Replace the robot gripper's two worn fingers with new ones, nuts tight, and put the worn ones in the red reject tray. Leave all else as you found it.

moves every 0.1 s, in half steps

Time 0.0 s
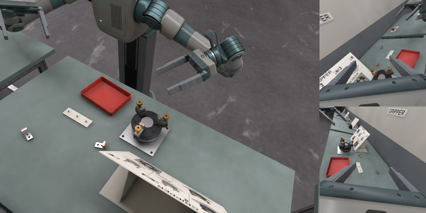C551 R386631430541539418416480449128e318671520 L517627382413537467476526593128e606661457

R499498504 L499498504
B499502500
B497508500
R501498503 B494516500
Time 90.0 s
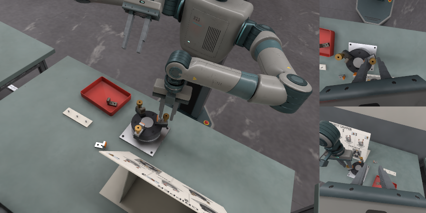C551 R487615405480569431404501528044e431601485 L526668374500600500599500488033e610603358

L501498503499352502500e499482504
L502498501500352500500
L502498501500378500500
L504498501500422500500
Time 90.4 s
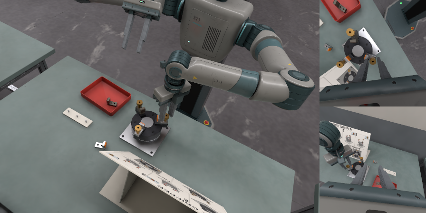C551 R488615405480569431404501528044e431601485 L526669374501600500580500560033e610600359

hold
hold
L502498501499496502467
hold
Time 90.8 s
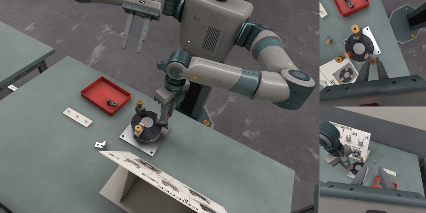C551 R488615405480569431404501528044e431601485 L526668374500600500574500568024e610600359

hold
hold
L501498503500526500500
L501498503500570500500e498506499
L501498503500610500500
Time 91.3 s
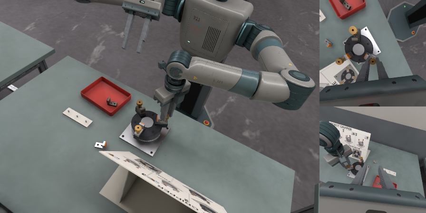C551 R488615405480569431404501528044e431601485 L526668374500600500582500558024e610600359

L501498503500634500500
L501498503500644500500
L501498503500648500500
L501498503501648498500e494518498
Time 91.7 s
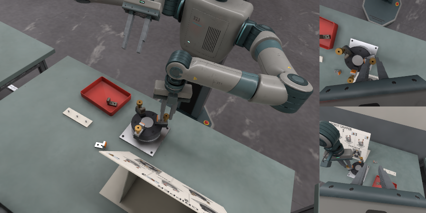C551 R487615405480569431404501528044e431601485 L526669374500600500599500484024e610603358

L501498503501648498500
L502498501501648498500
L502498501501648498500
L502498501500648500500e496514499
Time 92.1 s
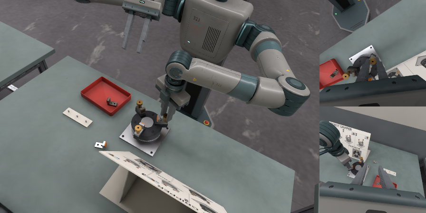C551 R488615405480569431404501528044e431601485 L526669374500600500554500416024e610606358

L502498501500648500500
L502498501500648500500
L502498501500648500500
L502500501500648500500
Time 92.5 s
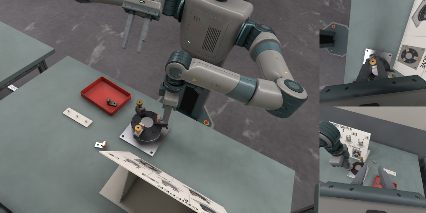C551 R488615405480569431404501528044e431601485 L526669374500600500474500403024e609608357

L502500501500648500500e496516499
L502500501500648500500
L502500501500648500500
L502500501500648500500e498512499
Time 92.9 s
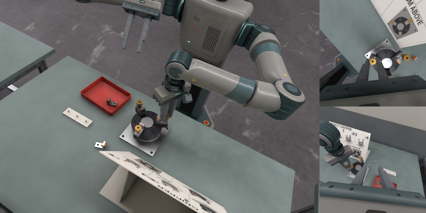C551 R488615405480569431404501528044e431601485 L526669374500600500411500454024e609611357

L502500501500648500500
L502500501500648500500
L502500501500648500500
L502500501500648500500e498510499
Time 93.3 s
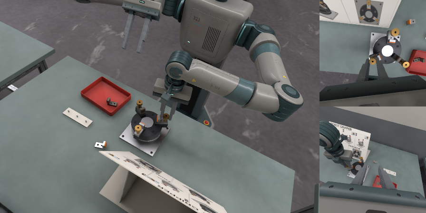C551 R488615405480569431404501528044e431601485 L526669374500600500406500535024e609613357

L502500501500648500500
L502500501500648500500
L502500501500648500500
L502500501500622500500
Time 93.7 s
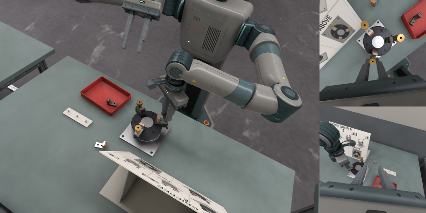C551 R488615405480569431404501528044e431601485 L526669374500600500463500593024e609614357

L502500501500578500500
hold
hold
hold
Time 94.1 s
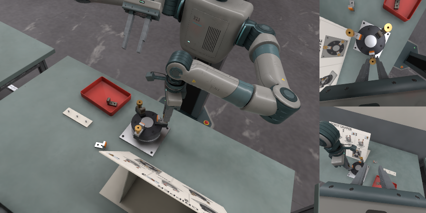C551 R488615405480569431404501528044e431601485 L526669374500600500496500600024e609616357

hold
L502500501500500500510
L502500501500500500509
hold
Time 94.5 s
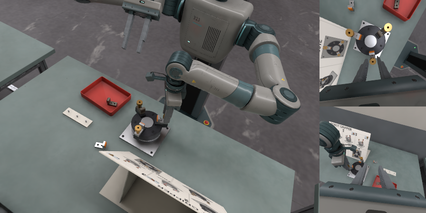C551 R487615405480569431404501528044e431601485 L526669374500600500496500600033e608616357

hold
L501496503500494500500
L501496503500458500500e497492501
L501498503500416500500
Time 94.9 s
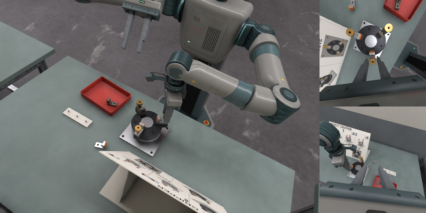C551 R488615405480569431404501528044e431601485 L526669374500600500491500600033e608615357

L502498501500382500500
L502498501500368500500
L502498501500364500500e497490501
L501498503500362500500
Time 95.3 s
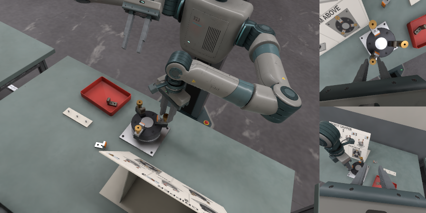C551 R488615405480569431404501528044e431601485 L526669374500600500430500571033e609614357

L501498503500362500500
L504498501500362500500
L502498501500362500500e502490501
L502498501500362500500
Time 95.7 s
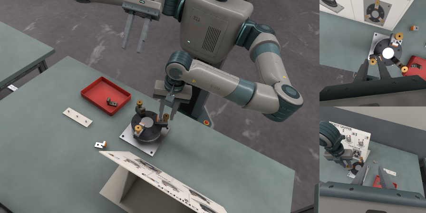C551 R488615405480569431404501528044e431601485 L526669374500600500400500501033e609612357

L502498501498362499500
L502498501498362499500
L501498503500362500500e499486502
L501498503500362500500
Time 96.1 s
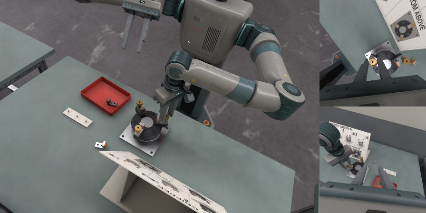C551 R487615405480569431404501528044e431601485 L526669374500600500428500430033e609610357

L502498501500362500500
L504498501500362500500
L504498501500362500500
L502498501500362500500e499488502
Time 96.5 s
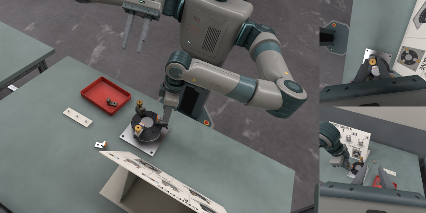C551 R488615405480569431404501528044e431601485 L526669374500600500498500400033e609608357

L501498503500362500500
L501498503500362500500
L501498503499362502500e499486502
L502498501499364502500
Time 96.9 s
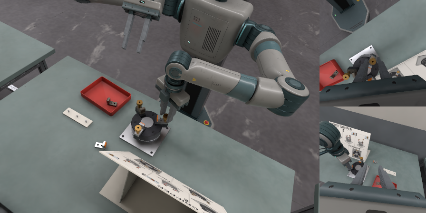C551 R487615405480569431404501528044e431601485 L526669374500600500569500427033e609606358

L502498501500362500500
L504498501500362500500e499482504
L501498503500362500500
L502498501499362502500
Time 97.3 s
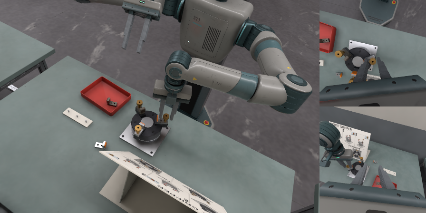C551 R487615405480569431404501528044e431601485 L526669374500600500600500496033e610603358

L501498503499362502500
L502498501499370502500e499484504
L502498501500406500500
L502498501500448500500
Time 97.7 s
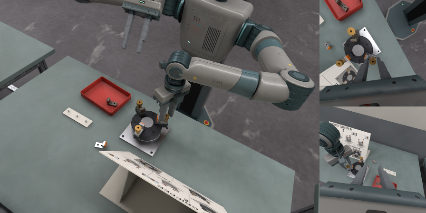C551 R488615405480569431404501528044e431601485 L526669374500600500578500563033e610600359

hold
L502498501500494500467
hold
L502498501
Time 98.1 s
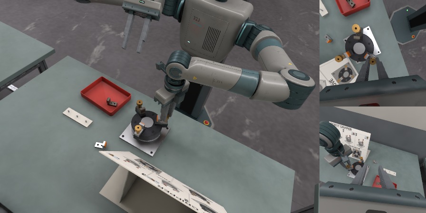C551 R488615405480569431404501528044e431601485 L526669374500600500572500570024e610600359

hold
L502498501500508500500
L502498501500546500500
L502498501500590500500
L502498501500624500500e500520496
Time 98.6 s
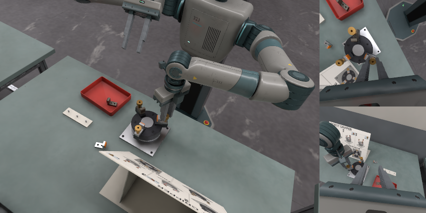C551 R488615405480569431404501528044e431601485 L526669374500600500585500553024e610601359

L502498501500640500500
L502498501500646500500
L502498501500648500500e497520497
L502498501500648500500
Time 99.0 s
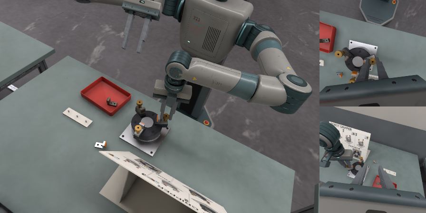C551 R488615405480569431404501528044e431601485 L526669374500600500597500476024e610604358

L502498501500648500500
L502498501500648500500
L502500501501648498500e496516499
L502500501501648498500
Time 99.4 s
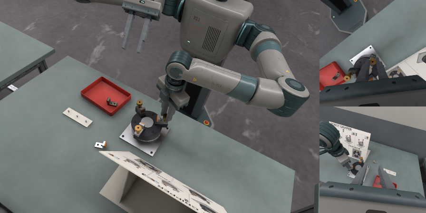C551 R488615405480569431404501528044e431601485 L526669374500600500548500412024e610607357

L502500501500648500500
L502500501500648500500
L502500501500648500500e496516499
L502500501500648500500
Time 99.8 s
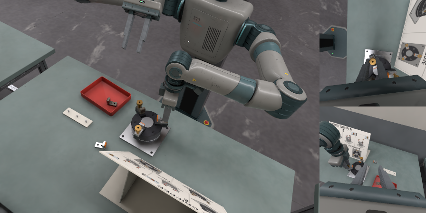C551 R488615405480569431404501528044e431601485 L526669374500600500467500406024e609609357

L502500501500648500500
L502500501500648500500e494514500
L502500501500648500500
L502500501500648500500
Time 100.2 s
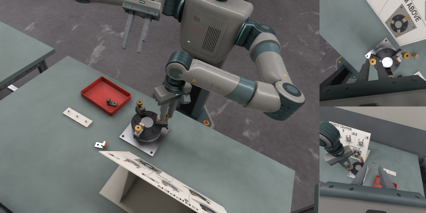C551 R488615405480569431404501528044e431601485 L526669374500600500408500461024e609611357

L502500501500648500500e498512499
L502500501500648500500
L502500501500648500500
L502500501500648500500
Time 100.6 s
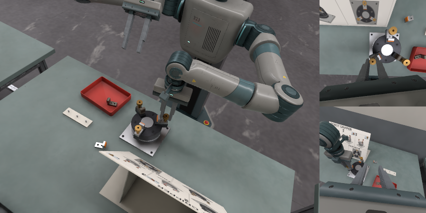C551 R488615405480569431404501528044e431601485 L526669374500600500409500542024e609613357

L502500501500648500500e498510499
L502500501500648500500
L502500501500642500500
L504500501500604500500
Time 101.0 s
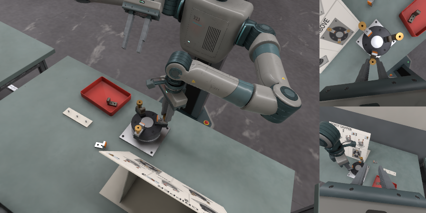C551 R487615405480569431404501528044e431601485 L526669374500600500468500595024e608615357

L502500501500560500500
hold
hold
hold
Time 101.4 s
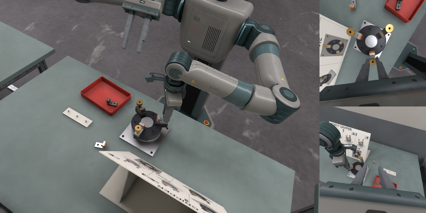C551 R488615405480569431404501528044e431601485 L526669374500600500493500600024e608615357

hold
L504498501500502500516
hold
hold
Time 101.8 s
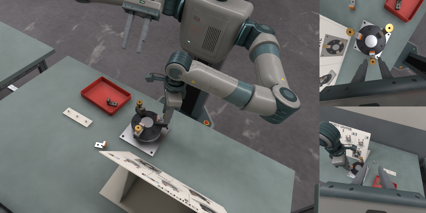C551 R487615405480569431404501528044e431601485 L526669374500600500493500600040e608615357

hold
L501498503
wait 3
L502484501
R504500501501502498500 L502468501
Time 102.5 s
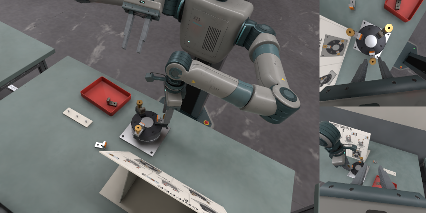C551 R488615405480569431404501528044e431601485 L526668374500600500494500600040e608615357

R508512496506510489500e504484500 L504446501499500502500
R511528489511522476500e507484492 L506432502498500506500
R516548480518536462500 L516428502496498518500
R520564475525548452500e520500458 L529432498493494531500e581478490
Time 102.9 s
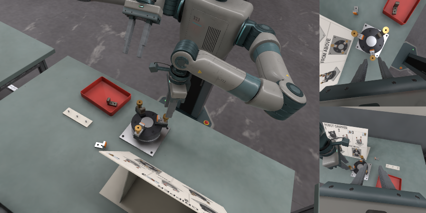C551 R489621403482577438409512541044e432599484 L527658374495600499493501600040e610611357

R524574470530560447500e526496448 L538450495492492544500
R526578469532566448500e528504442 L545466493492490550503
R526578469533572451500e531516435 L548478497491490552500
R526580471534574455500e533516435 L548482497493490553500
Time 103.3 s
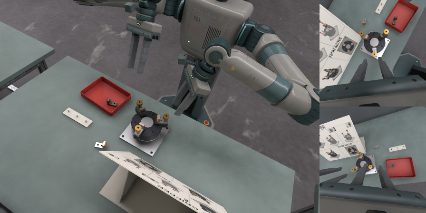C551 R493634398488591459437525574044e436599475 L534652373468594492487504599043e631612355

R524578470536576460500e539516431 L548482497492492555500
R525578473537578465500e541504436 L546482496492492555500
R525578473539580470500e542500439 L546482498493492553500
R525582473539578476500e545508436 L543482499495494547500
